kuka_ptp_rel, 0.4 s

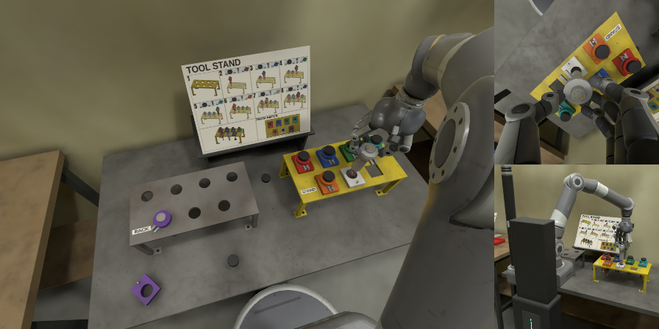R joints 9 25 -33 96 -4 74 -113, 517 -309 300, 2 1 -100, 71 70 3, 42, tips 0 -32 175, 30 29 178, 0 34 179, -30 20 176. Torso joints 758. Base. Camera 222 151 839, 52 -14 -84, -27 -96 0

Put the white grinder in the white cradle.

PTP_REL {A1 0.27, A2 0.65, A3 0.33, A4 0.59, A5 0.92, A6 -1.44, A7 0.15}
GRIP(27.3)
